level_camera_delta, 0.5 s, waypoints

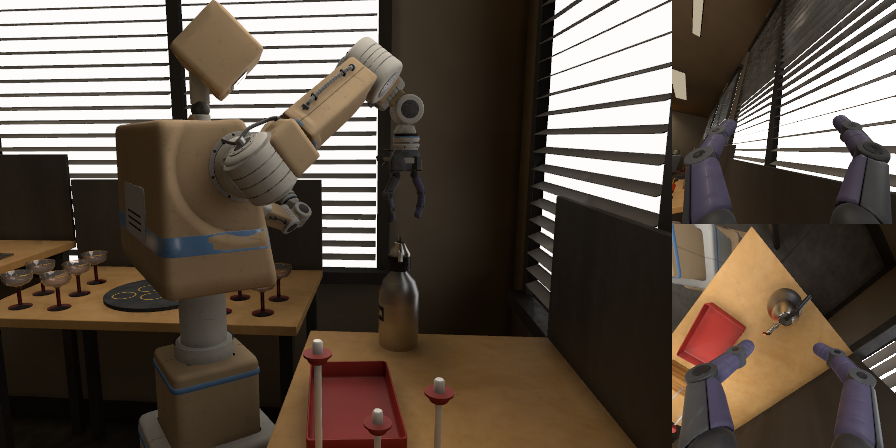R 159 178 1165, 0 100 0, 77 0 64, 69, tips 0 -43 146, 0 43 147. L -254 96 1812, -54 -70 46, 71 -9 69, 115, tips 0 66 146, 0 -65 147. Base. Camera 1286, 0 17 99, 100 1 0

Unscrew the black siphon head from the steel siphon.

R500500500500500500501t500500500i500500500 L531468462564592528500t500500500i500500500 B500500500
